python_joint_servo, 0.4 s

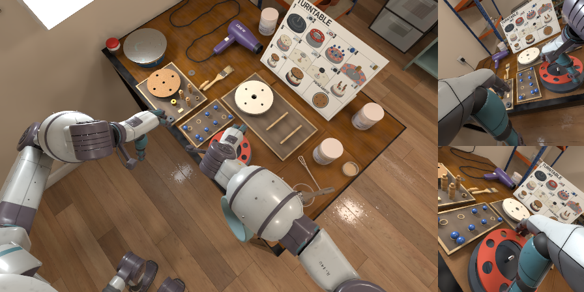R joints -42 142 72 115 55 -69 85, 754 -55 826, 0 0 -100, 100 2 0, 119, tips 22 -30 142, 30 144 144, 6 144 147. L joints 92 42 -35 135 51 -115 60, 620 158 955, 0 0 -100, -100 0 0, 119, tips 21 14 152, 30 -130 154, 6 -130 154. Torso joints 278. Base. Camera 481 -184 1695, 29 18 -94, 51 -86 -1
right.servo_j([-0.739, 2.473, 1.250, 2.002, 0.968, -1.209, 1.490])
right.gripper.move(0.119)
right.move_thumb(0.022, -0.030, 0.142)
right.move_index(0.030, 0.144, 0.144)
right.move_middle(0.006, 0.144, 0.147)
left.servo_j([1.610, 0.735, -0.618, 2.362, 0.896, -2.013, 1.040])
left.gripper.move(0.119)
left.move_thumb(0.021, 0.014, 0.152)
left.move_index(0.030, -0.130, 0.154)
left.move_middle(0.006, -0.130, 0.154)
torso.move(0.278)
base.move(0.000, 0.000, 0.000)

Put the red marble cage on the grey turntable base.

right.servo_j([-0.766, 2.480, 1.226, 1.991, 0.929, -1.185, 1.512])
right.move_thumb(0.020, -0.024, 0.145)
right.move_index(0.029, 0.134, 0.148)
right.move_middle(0.007, 0.132, 0.150)
